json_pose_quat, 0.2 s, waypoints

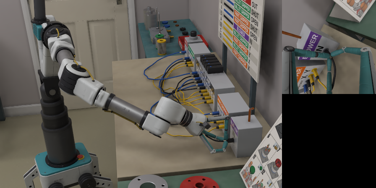R 501 -897 39, 77 -26 -59, -55 19 -81, 7, tips 0 -4 161, 9 7 167, -12 8 167. Base. Camera -253 -1905 877, 33 83 -45, 91 -40 -6
{"arm": {"position": [0.501, -0.897, 0.039], "rotation": [0.266, -0.518, 0.724, -0.370], "gripper": 0.007, "thumb": [0.000, -0.004, 0.161], "index": [0.009, 0.007, 0.167], "middle": [-0.012, 0.008, 0.167]}, "base": [0.000, 0.000, 0.000]}

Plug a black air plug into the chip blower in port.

{"arm": {"position": [0.499, -0.897, 0.038], "rotation": [0.267, -0.518, 0.724, -0.369], "gripper": 0.012, "thumb": [0.000, 0.009, 0.154], "index": [-0.013, -0.007, 0.151], "middle": [0.011, -0.007, 0.151]}}
